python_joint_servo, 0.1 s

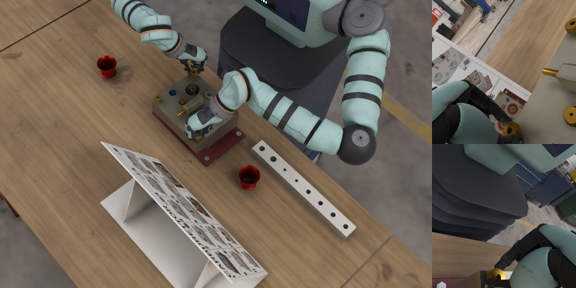R joints 54 42 -37 120 140 -116 -15, 332 -86 928, 0 0 -100, -68 73 0, 5, tips 14 26 104, 14 52 105, 5 37 53. L joints 73 50 -62 120 74 -90 88, 477 56 924, 0 0 -100, -91 42 0, 6, tips 13 -27 104, 13 -53 105, 6 -38 58. Torso joints 220. Base. Camera 1057 512 2143, -42 -29 -86, -65 76 6
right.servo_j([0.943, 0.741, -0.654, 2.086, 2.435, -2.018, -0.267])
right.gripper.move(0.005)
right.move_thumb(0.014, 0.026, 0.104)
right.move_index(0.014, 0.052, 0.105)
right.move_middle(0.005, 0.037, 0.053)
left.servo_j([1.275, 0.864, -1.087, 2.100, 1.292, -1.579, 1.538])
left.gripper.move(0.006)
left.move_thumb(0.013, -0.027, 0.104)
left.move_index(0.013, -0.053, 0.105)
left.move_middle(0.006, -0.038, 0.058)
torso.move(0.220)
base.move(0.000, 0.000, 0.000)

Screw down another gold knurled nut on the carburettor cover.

right.servo_j([0.944, 0.738, -0.656, 2.083, 2.432, -2.019, -0.267])
right.gripper.move(0.000)
right.move_thumb(0.013, 0.036, 0.101)
right.move_index(0.015, 0.043, 0.103)
right.move_middle(0.005, 0.037, 0.052)
left.servo_j([1.274, 0.865, -1.087, 2.099, 1.292, -1.577, 1.536])
left.gripper.move(0.000)
left.move_thumb(0.010, -0.038, 0.101)
left.move_index(0.016, -0.042, 0.102)
left.move_middle(0.006, -0.038, 0.057)
